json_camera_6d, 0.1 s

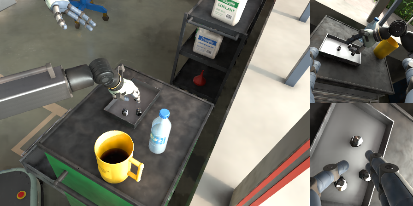R -85 -21 927, 30 30 91, 95 -14 -27, 25, tips 0 -28 144, 12 14 156, -12 14 156. L -277 -281 861, 68 74 -5, -39 29 -88, 126, tips 0 75 145, 12 -74 147, -12 -74 147. Camera 1720, 10 -65 -75
{"right": {"position": [-0.085, -0.021, 0.927], "rotation": [-0.043, -0.945, 0.325, 0.953, -0.137, -0.271], "gripper": 0.025, "thumb": [0.000, -0.028, 0.144], "index": [0.012, 0.014, 0.156], "middle": [-0.012, 0.014, 0.156]}, "left": {"position": [-0.277, -0.281, 0.861], "rotation": [0.628, -0.613, -0.479, -0.385, 0.290, -0.876], "gripper": 0.126, "thumb": [0.000, 0.075, 0.145], "index": [0.012, -0.074, 0.147], "middle": [-0.012, -0.074, 0.147]}}

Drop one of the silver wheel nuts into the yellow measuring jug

{"right": {"position": [-0.081, -0.019, 0.922], "rotation": [-0.233, -0.876, 0.423, 0.925, -0.333, -0.181], "gripper": 0.025, "thumb": [0.000, -0.028, 0.144], "index": [0.012, 0.014, 0.156], "middle": [-0.012, 0.014, 0.156]}, "left": {"position": [-0.277, -0.281, 0.862], "rotation": [0.628, -0.613, -0.480, -0.386, 0.291, -0.876], "gripper": 0.126, "thumb": [0.000, 0.075, 0.145], "index": [0.012, -0.074, 0.147], "middle": [-0.012, -0.074, 0.147]}}
